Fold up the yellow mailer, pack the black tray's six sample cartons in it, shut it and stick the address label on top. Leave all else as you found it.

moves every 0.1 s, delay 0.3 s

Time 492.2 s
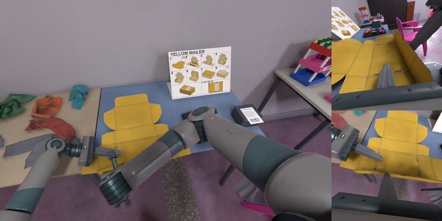C546 R457672330487582555597500523000e536606339 L444681348585549519521501402000e388641251

R497511521492500499500
R498507513
R499503509
R500494506
R500484504
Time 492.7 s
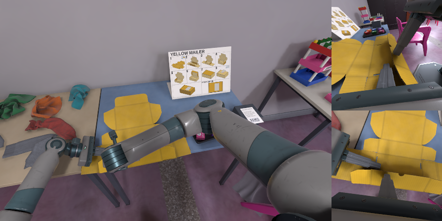C546 R455675340489589544597500523000e539603342 L444681348585549519521501402000e387641251

R502471501500501500500e498485507
R505463498498503501540e502482509
R510466502495507503540e514485510
R518477508490512506540e528494507
R528488519484519511540e549502505
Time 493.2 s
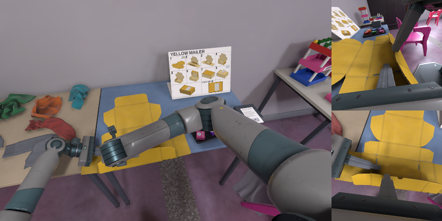C546 R455667340489590543598501521002e540599344 L444681348585549519521501402000e388641251

R537494526478526515540e567507501
R545498533473531518528
R549499536469535520500
R551499539468537521500
R552499540468537521500
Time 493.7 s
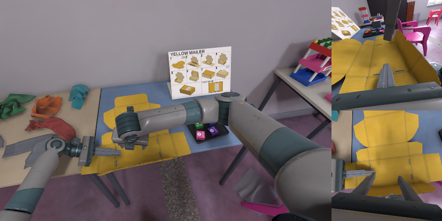C546 R466661347485595526598517494097e555598346 L444681348585549519521501402000e388641251

R553499541468537521500
R553498540468537521500e562507473
R551497539469536520500
R547497537471534519528
R537502537476528517500
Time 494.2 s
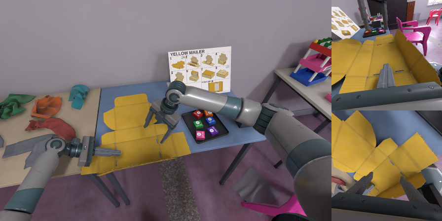C546 R490660366457590490564523427100e595604335 L444681348585549519521501402000e387641250

R527510538481522515500
R513521544487514512500
R503531548492508509500
R492534545496504507500
R484533537499502504500
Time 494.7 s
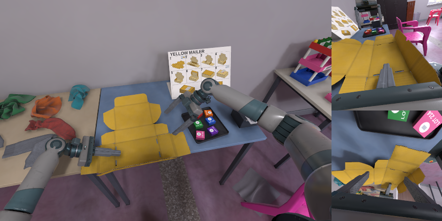C546 R505661382432572484527504404128e605608328 L444681348585549519521501402000e387641250

R474529521500500502500
R465525508
R464519499
R469512496
R481507497
